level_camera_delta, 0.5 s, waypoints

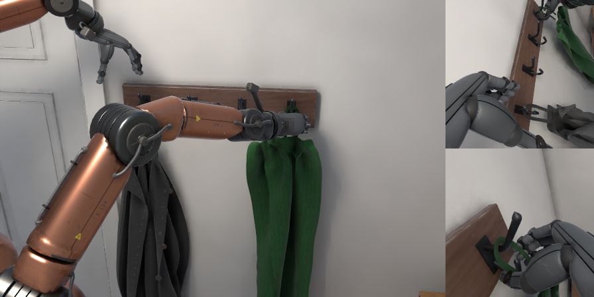R 168 508 1140, 10 38 92, 99 0 -11, 26, tips 10 20 104, 17 60 105, 3 57 105, -11 57 102. L -234 373 1087, 0 100 0, -78 0 -62, 81, tips 13 10 103, 18 -89 104, 3 -89 105, -11 -90 102. Camera 2098, 0 46 89, 100 0 0

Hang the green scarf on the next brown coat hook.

R497473481501500499488t503505499i500496500m500501500r501499500 L499499497500500500500
